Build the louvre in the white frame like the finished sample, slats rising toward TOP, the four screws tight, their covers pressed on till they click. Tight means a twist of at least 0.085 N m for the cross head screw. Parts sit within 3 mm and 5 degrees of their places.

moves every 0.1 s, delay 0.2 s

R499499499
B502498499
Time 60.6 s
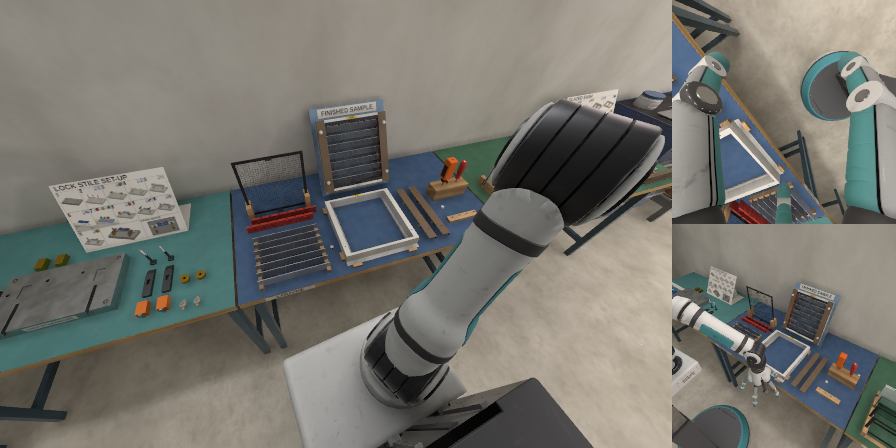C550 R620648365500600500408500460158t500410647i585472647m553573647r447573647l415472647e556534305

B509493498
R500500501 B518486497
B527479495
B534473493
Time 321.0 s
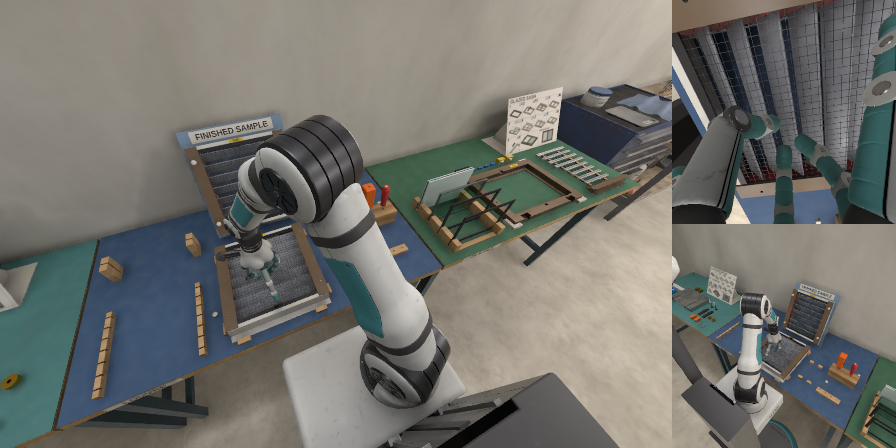C550 R441679358499600500563500578023t500480645i611464630m511516645r489516646l388464630e493541313

R553499514500482500500t500501500i501500500m499499500r501498500l501500500
R553499513500482500500t500504498i496501503m497497498r503496498l503501503
R552500514501482499500t500500501i500499500m499500500r500499500l498499499
R552501515501482499500t500499501i501500499m501501501r499502501
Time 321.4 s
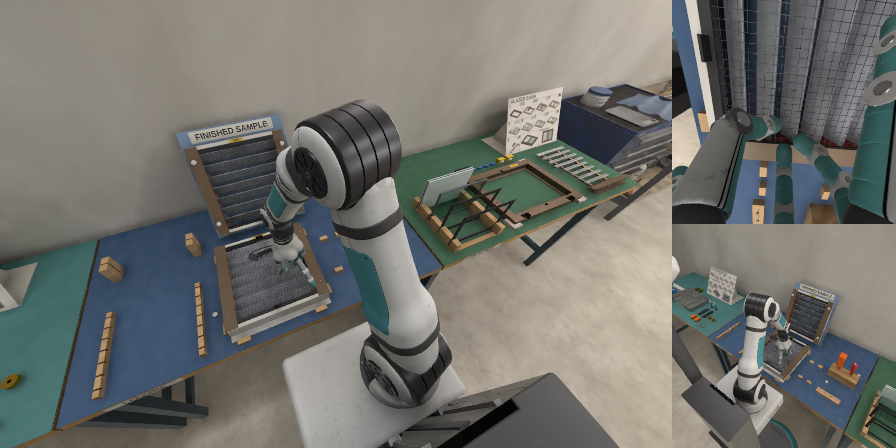C550 R463679364499600499540501592021t500481646i613464629m511515646r489515646l389464630e504537314

R552501514500482499500
R552500513500482499500
R551500513501482499500r499501500
R551501514501482500500i502499498
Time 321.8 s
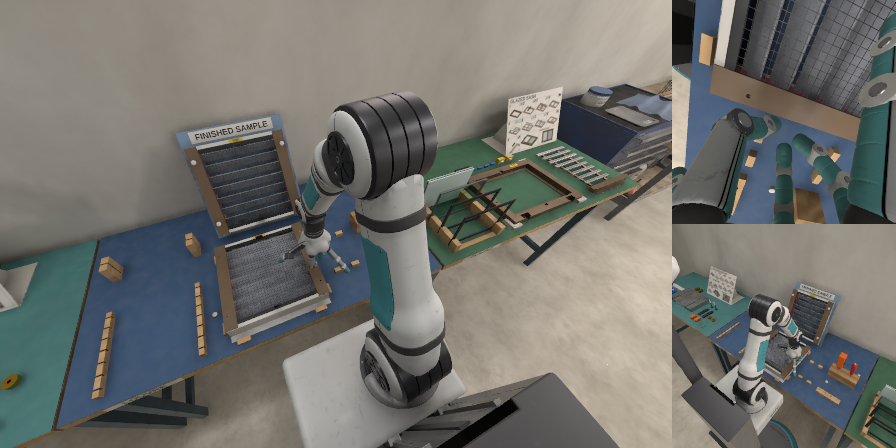C550 R485679370499600500514501599020t500481646i612464630m511515646r490515646l387463629e513535316

R551502514500482499500
R551502514500482499500
R548502514500484499500
R544504513500487499500
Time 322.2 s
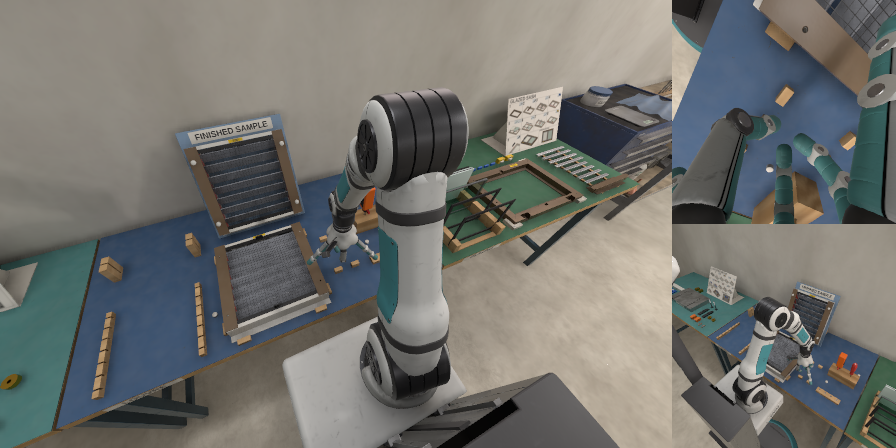C550 R506680376499600500487500599022t500481646i612464630m511515647r489515647l387463629e521535318

R538509512501490499500
R534512510501493499500
R531514508500495499500
R528514507500496500500
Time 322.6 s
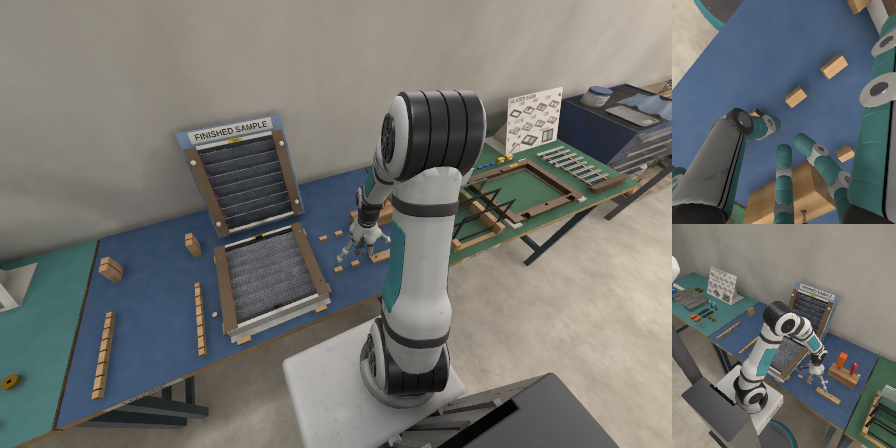C550 R525683382499600500467500595022t500481646i613463629m511515647r489516647l387463629e528537323

R522512505500497500500
R516509504501497499500
R509504502
hold
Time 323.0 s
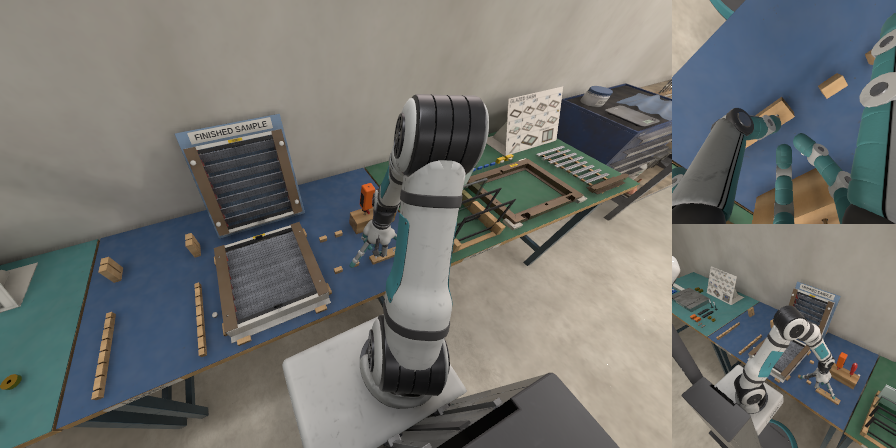C550 R536689385499600499461500592022t500481646i613463629m511515647r489515647l387463629e533541329

hold
hold
hold
hold
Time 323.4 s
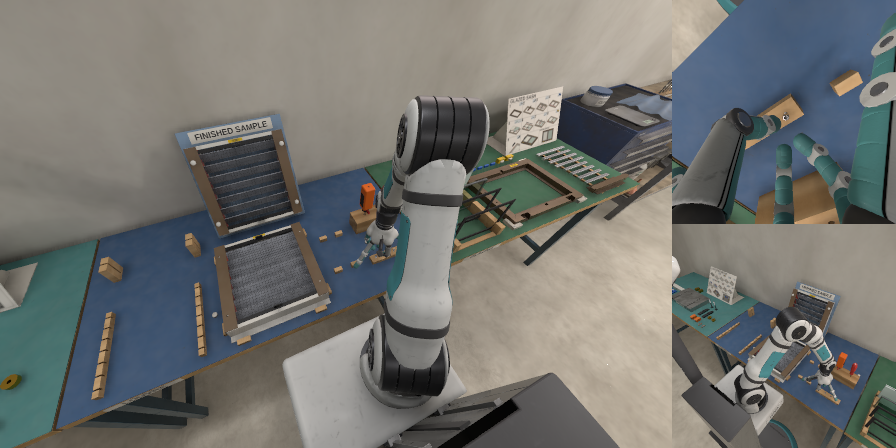C550 R539690386500600500460500592022t500481646i613463629m511515647r489515647l387463629e534542330

hold
R500500498
hold
hold
R500499499
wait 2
R500502499
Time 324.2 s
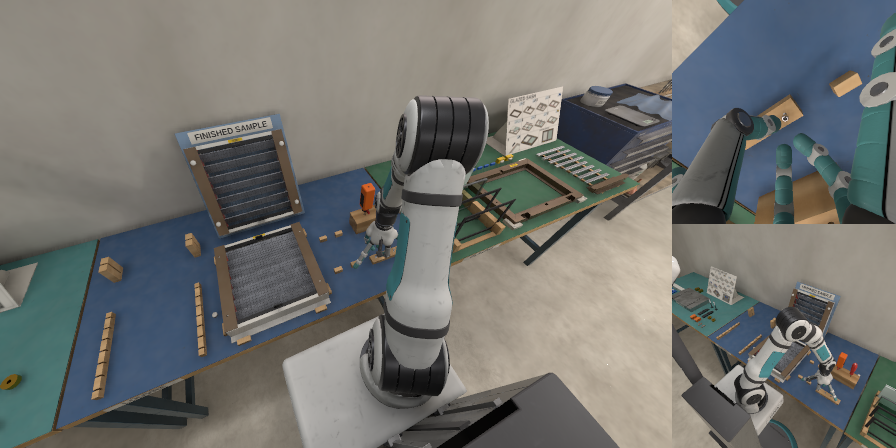C550 R538690386500600500460500592022t500481646i613463629m511515647r489515647l387463629e534542331

R500505498
R500510498499501501500
R500512498
R501512499
R501510499
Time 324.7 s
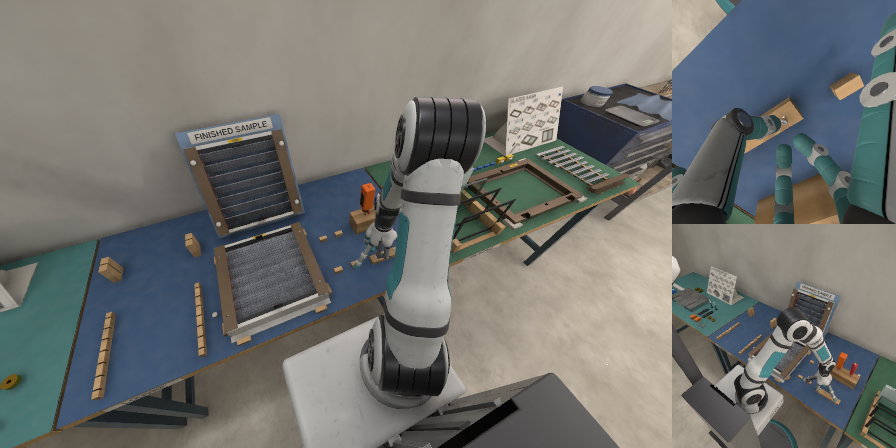C550 R538692385500600500460500592022t500481646i613463629m511515647r489516647l387463629e534543332

R501509499
R500507499
R500505500
R501504499
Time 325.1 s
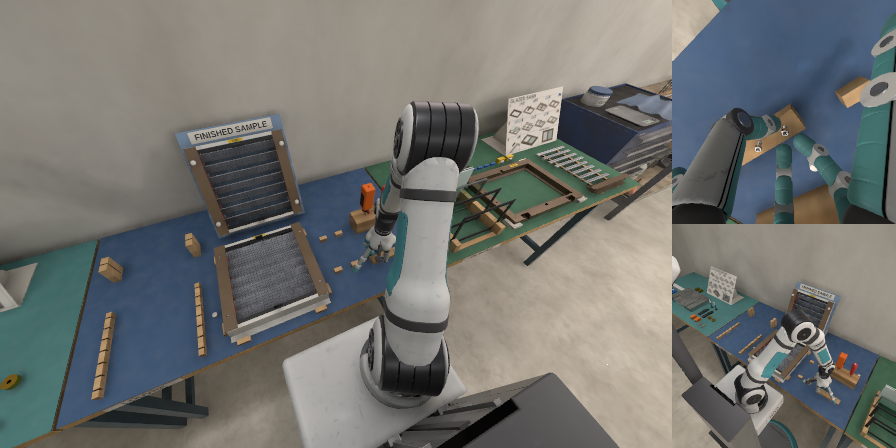C550 R538697385499600499461501592022t500481646i613463629m511515647r489515647l387463629e534546336

R501502499
hold
hold
Rt500501500m499499500r501499500
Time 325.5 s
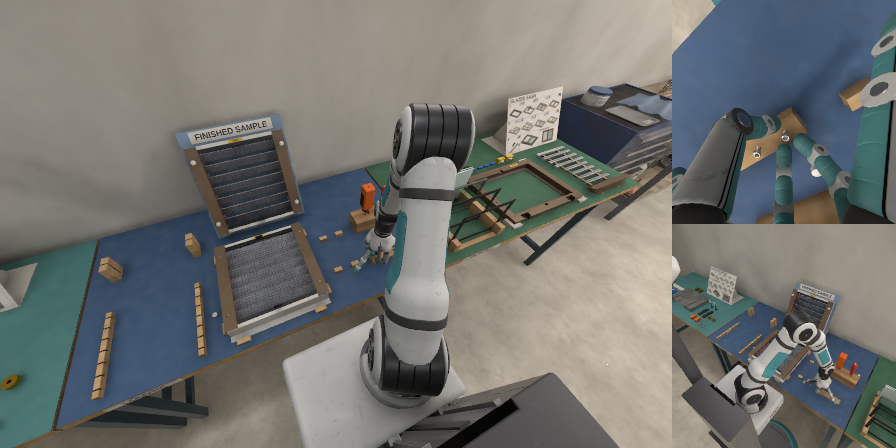C550 R538700385499600499461500592022t500481646i613463629m511515647r489515647l387463629e535547337

R499500499t500502499m499499499r501499499
Rt500505498i498501502m497496498r503496498l502501502
Rt500500501i500500499m499500500r499500500l501500500
Rt500502499i499500501m498498499r501498499l501500501
Rt500505497i498501502m497496497r503496497l504501503
Rt500502501i502499498m499499501r501499501l499500499
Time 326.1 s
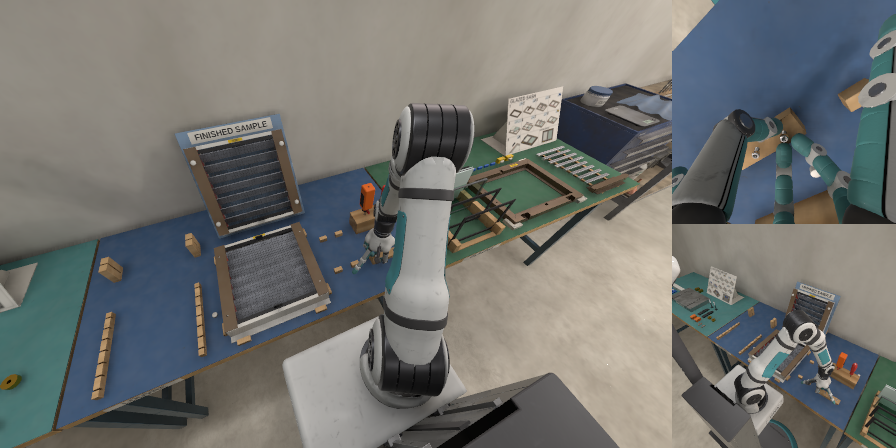C550 R538700385499600499461500592016t500484645i612464631m509513645r490513645l388464630e534547338

R500500500t500502502m499498502r501499502
hold
R500500499t500504501m498497501r502497501
Rt500505500m497496500r503496500
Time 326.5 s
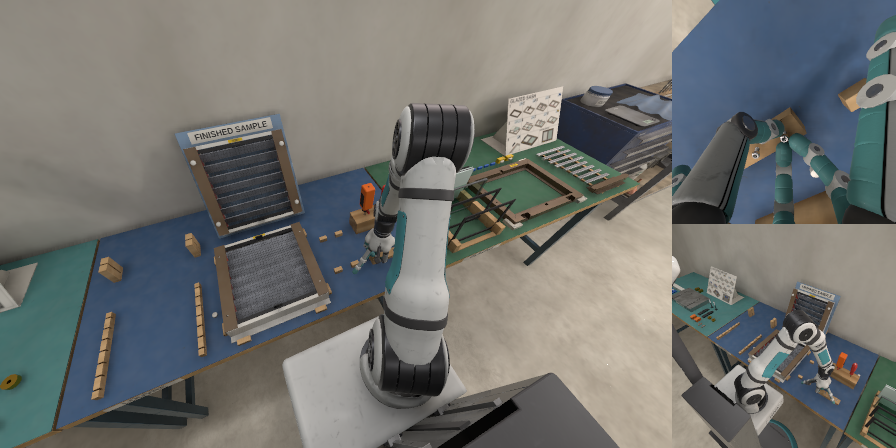C550 R538700385499600499461500592013t500486646i611464631m508512646r491512646l389464631e534547338

Rt500506500m497495500r503496500
Rt500501500m496495501
Rt500504498m498497498r502497498l500500501
Rt500507495i498501502m497496496r504495496l504501504
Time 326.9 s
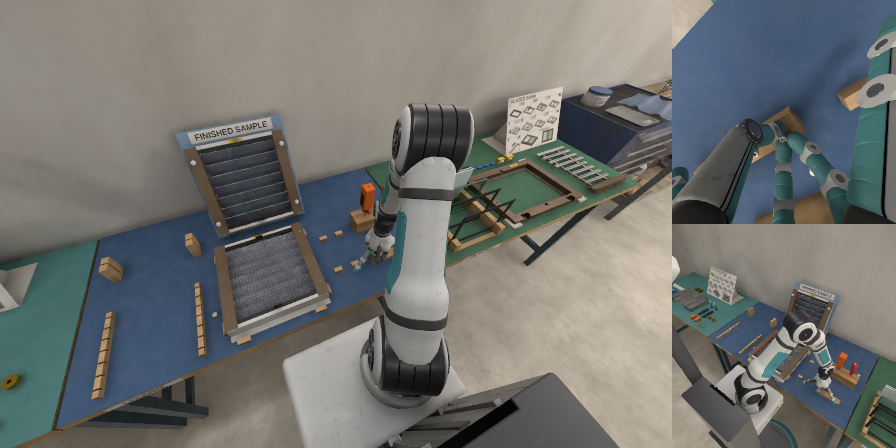C550 R538699386499600500461500592007t500490648i611464631m507509648r492510647l388464629e534547338

Ri495502504l506502505
Ri494502505m498497497l508502507
Ri494502505r503496497l506502505
R500499498t500506497i494502505
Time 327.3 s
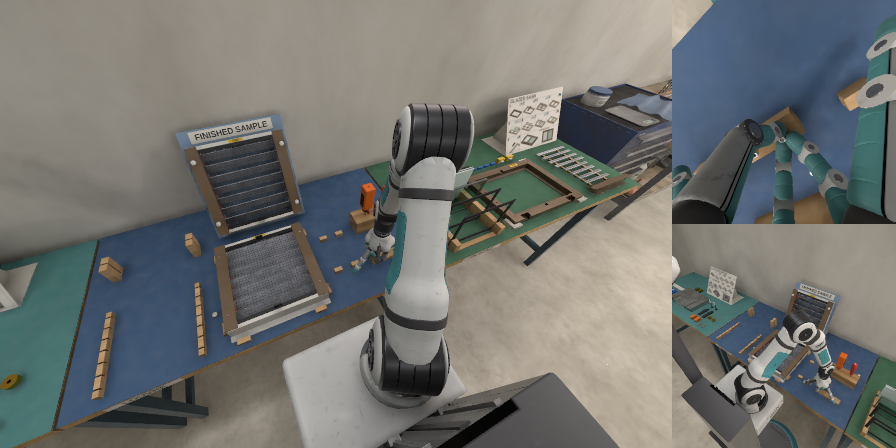C550 R538700385499600500461500592005t500490647i609464633m506508647r493509647l391465633e534547338

R500497498
R500496498t500505497i498501502m498498498r502495497
R501495498t500504498i501500499m499499499r502496498
R501497499i503499498l499500499
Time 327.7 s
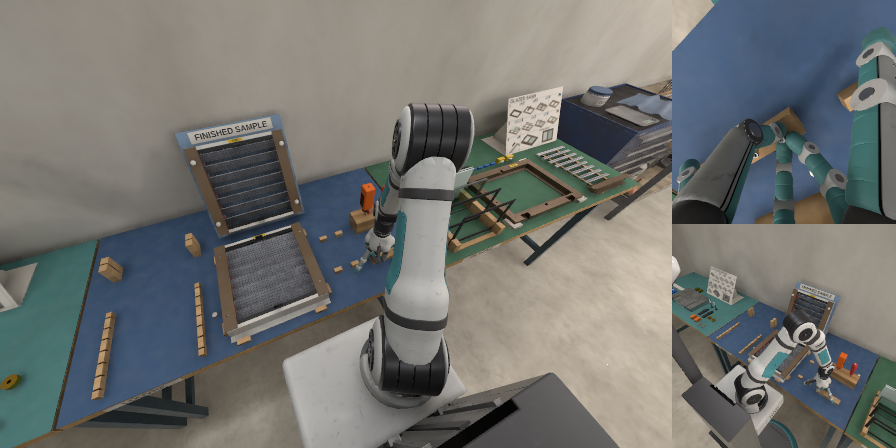C550 R538699385499600499461500592005t500490647i602467638m506507646r493510647l397466638e534547337

Rr502496498
Rl498499498
R500499499l501500500
hold
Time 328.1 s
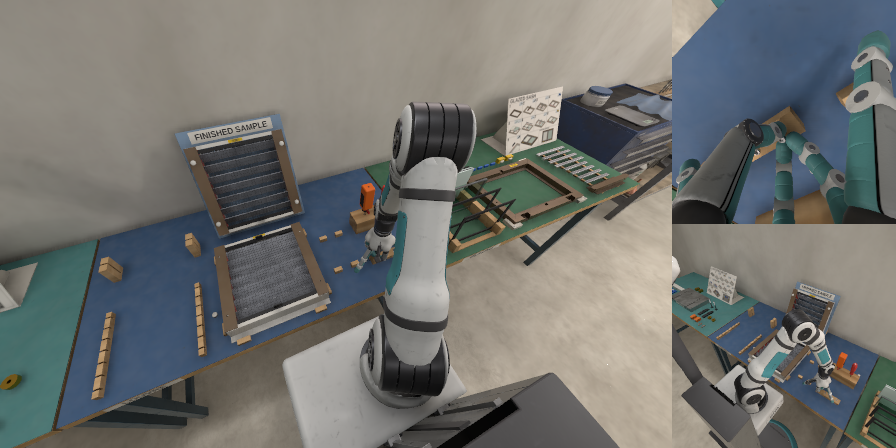C550 R538698385499600499461500592005t500490647i602467639m506508646r493510647l397467637e534546337

R500498499i502499498r502495498l503501502
R500496500l503501502
R501495500
R501494500
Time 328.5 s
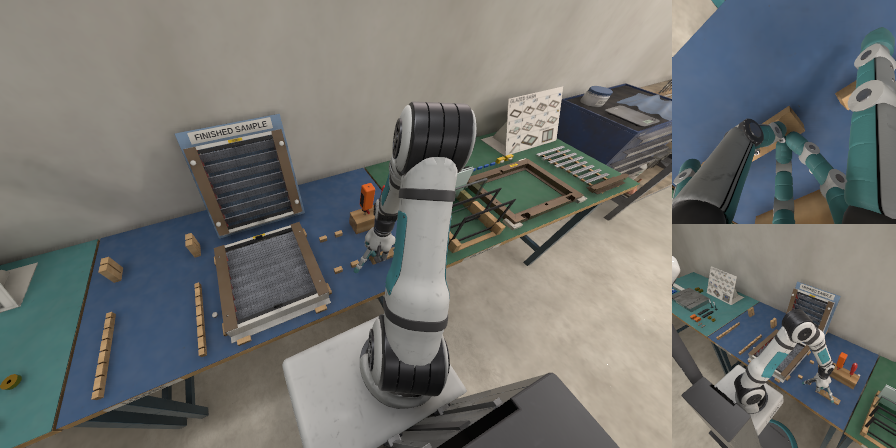C550 R538698385499600499461500592005t500490647i603467638m506508646r493510647l398467638e534546336

R500493499
R500492499
R500494499
R500496498
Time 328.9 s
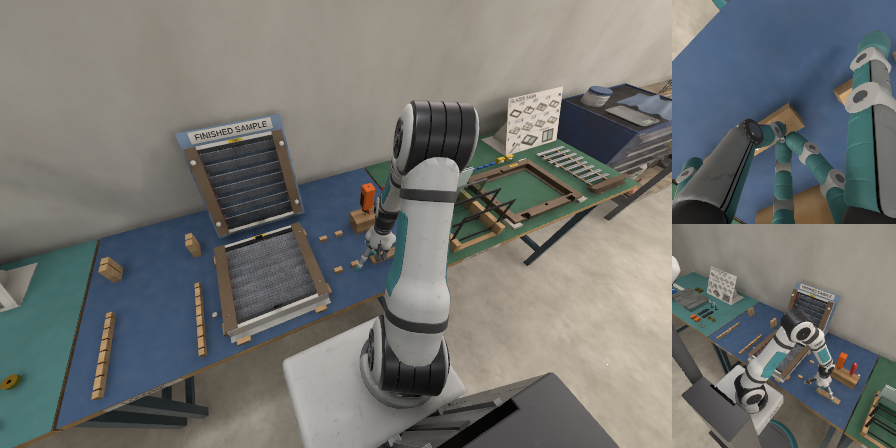C550 R538696385499600499461500592005t500490647i601467639m506508646r492510647l400467639e534545335

hold
hold
hold
R499495499
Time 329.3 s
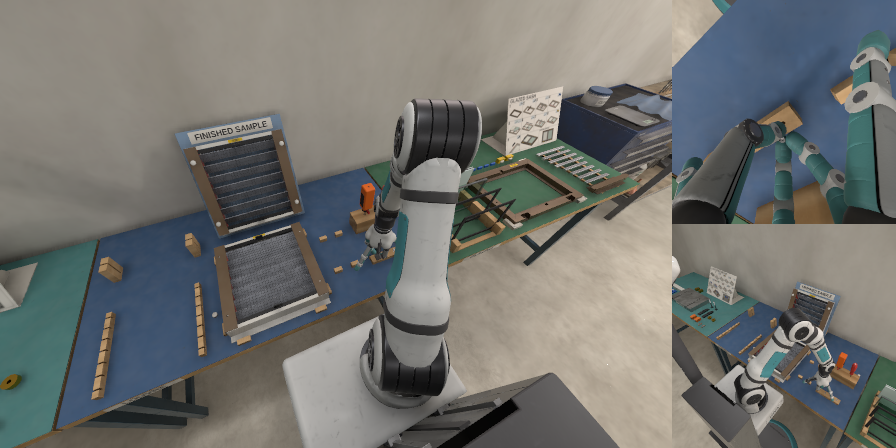C550 R538694385499600499461500592005t500490647i601467639m506508646r492510647l400467639e534544334

R498490497
R494486495
R489484493m499499500r503495497
R482484491501499500500
R476486487
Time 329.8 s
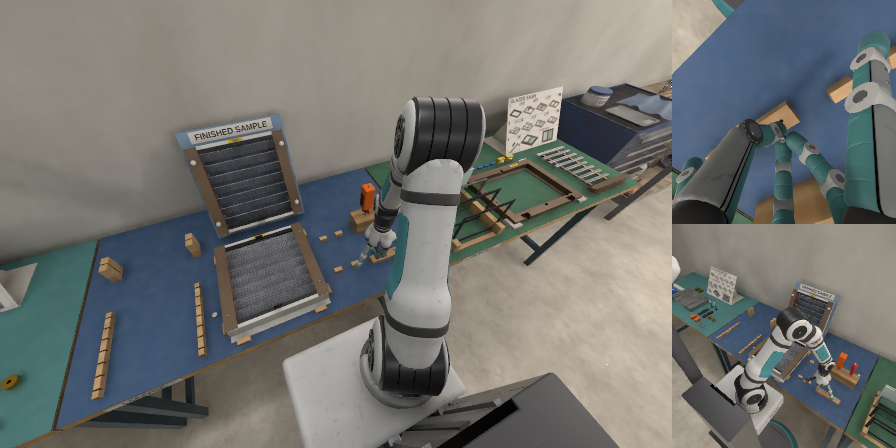C550 R536691384499600499461500592005t500490647i601467639m506508646r492510647l400467639e533542331

R469490482500500500500
R463492479
R460492477
R460492476t500505497i503499498m499498498r503494496l502501501
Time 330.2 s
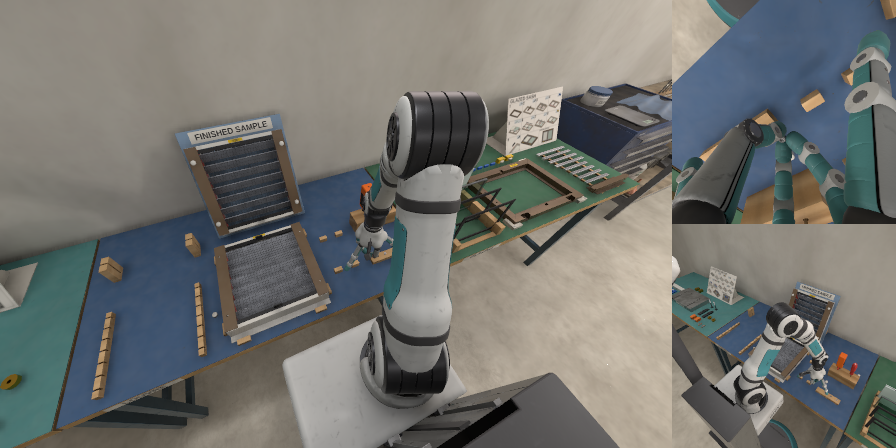C550 R526685379500600500460500592005t500490647i601467639m506508647r493510647l400467639e528537323

R460493476t500506497m498498498l503501502
R461493477i502500499l504501503
R462494478l504501502
R464496478i499500501l504501502
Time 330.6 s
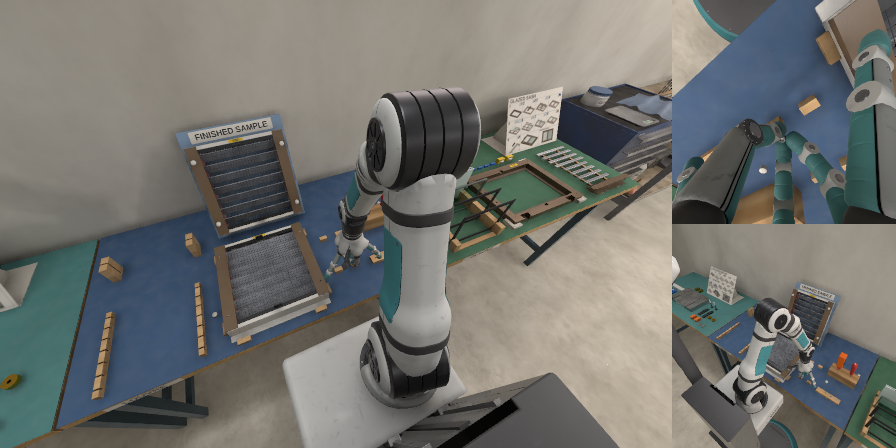C550 R509682369500600500460500592005t500490647i602467638m506508646r493509647l402468640e521534316

R467499479
R472501481
R479502485
R486502490
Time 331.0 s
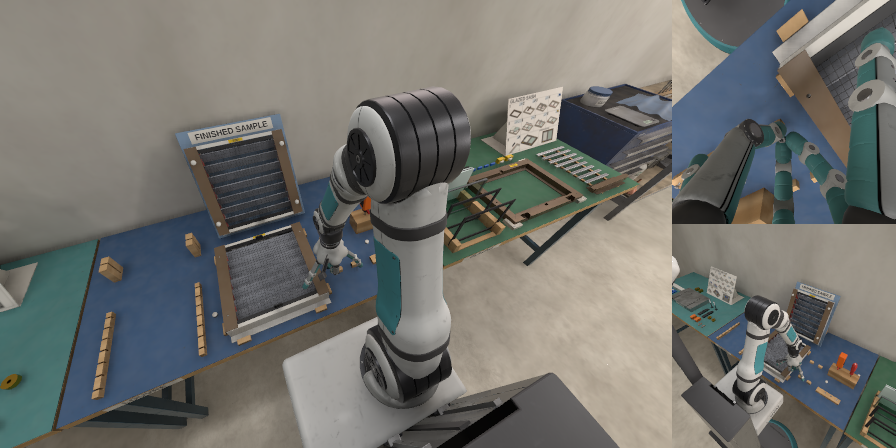C550 R493681360500600500460500592005t500491647i603467638m505508646r492509647l406469642e516532310

R494501495
R499500499
hold
hold
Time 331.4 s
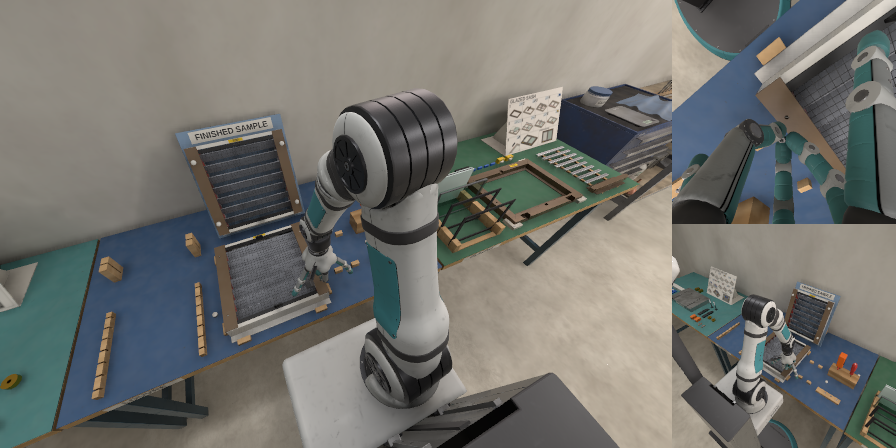C550 R486682356500600500460500592005t500491647i601467639m505508646r492509647l406469643e513532309

hold
hold
Rt499506496m499499499r504493496
R502499500
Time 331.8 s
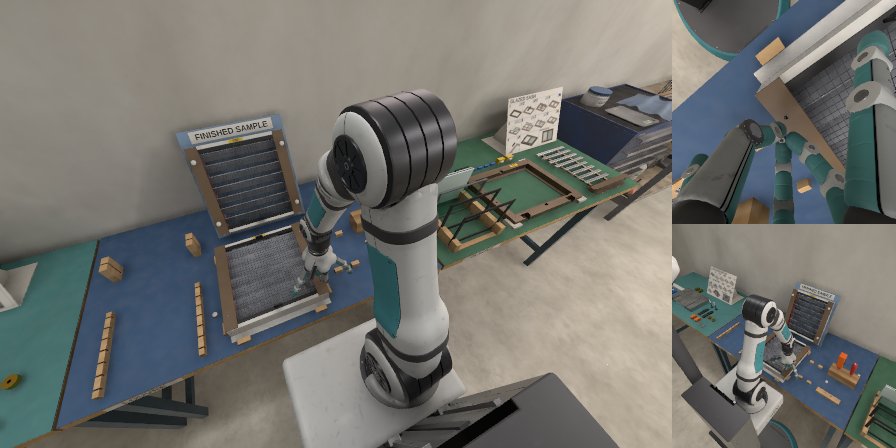C550 R486682356500600500460500592005t500491647i601467639m505508646r492509647l406469643e513532309

hold
hold
hold
R501501500
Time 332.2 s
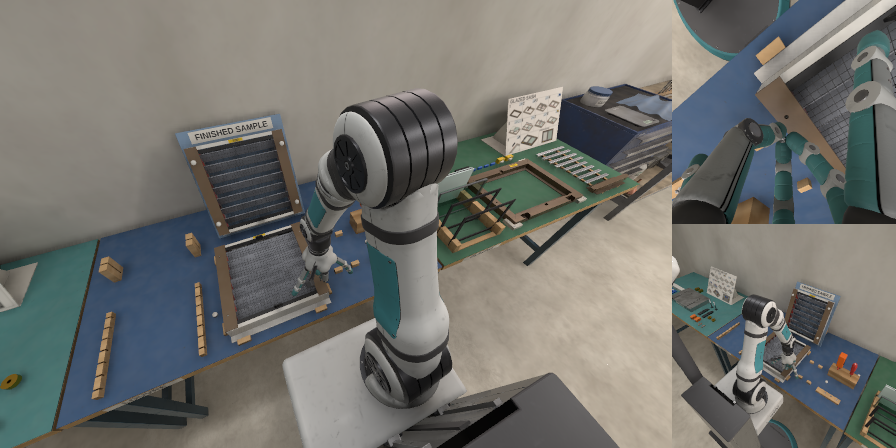C550 R486682356500600500460500592005t500491646i601467639m506508646r492509647l406469643e513532309

R500502501
R500503500
R500504500500500499500
R500505499
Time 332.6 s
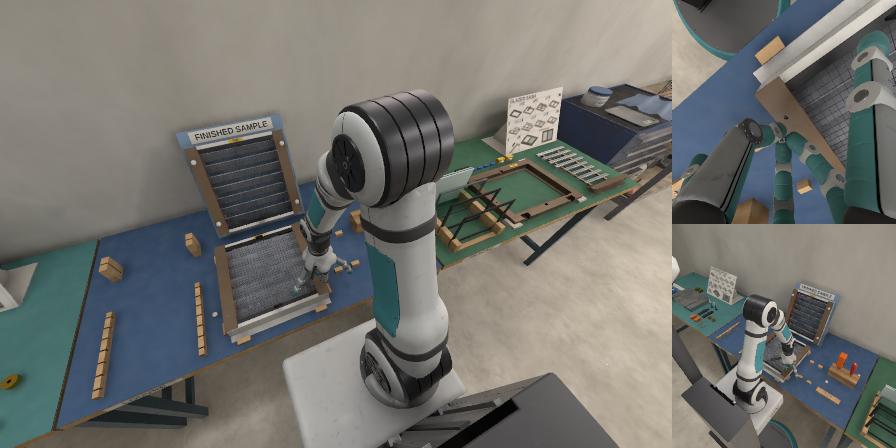C550 R486682356500600500460500592005t500491646i601467639m506508646r492509647l406469643e513533310

R499505499t499505498
R500504499
R500502500
R501501500
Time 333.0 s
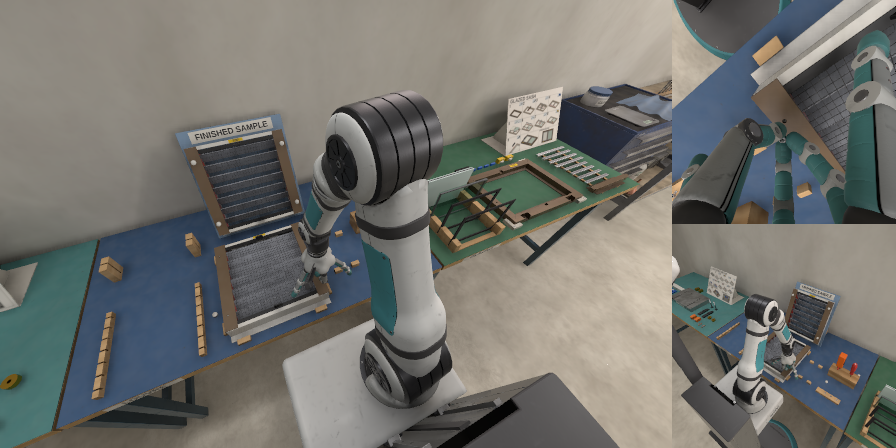C550 R485685356501600500460501592005t500491647i601467639m506508646r493509647l406469643e511534312

hold
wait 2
R501500498
R501501497
R501502498t499506497m500499500r505493496
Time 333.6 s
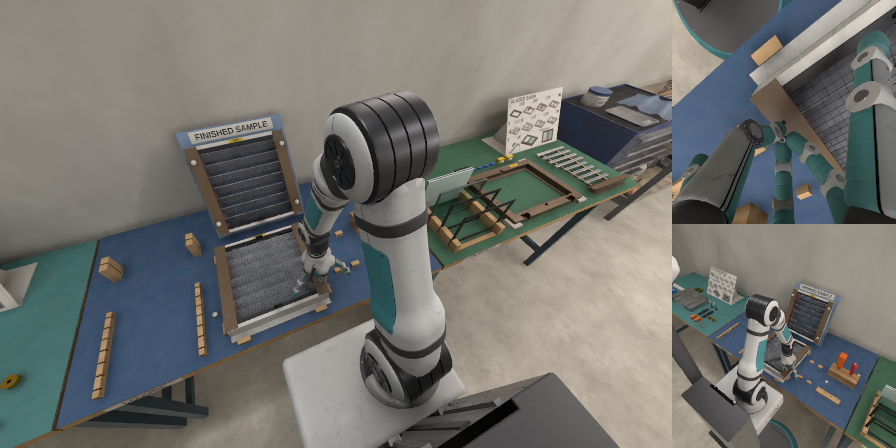C550 R485685356501600500460500592005t500490647i601467639m506508646r493509647l406469643e511534313

R501503500
hold
hold
hold
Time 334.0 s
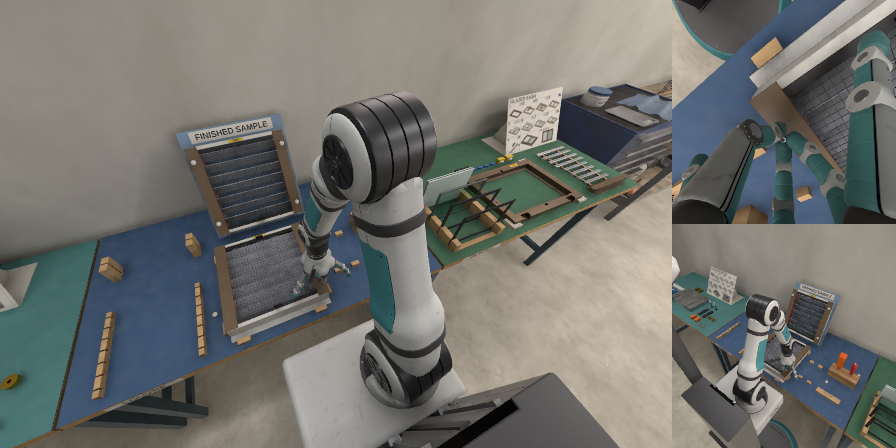C550 R485687356501600500460501592005t500491647i601467639m506508647r493509647l406469643e510535314

R502500499
R502502500
R502503500
hold
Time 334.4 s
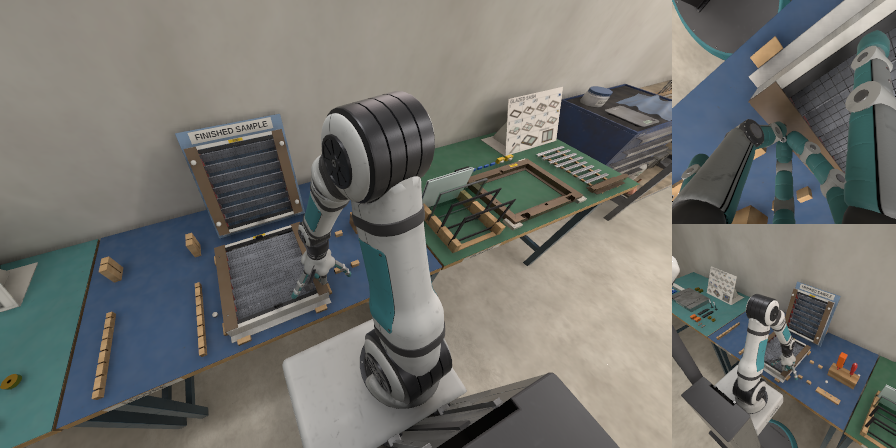C550 R485687356501600500460500592005t500491647i601467639m507508647r493509647l406469643e510535314

R501500499
R501500499
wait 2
R501500500
R502501499
R502502499
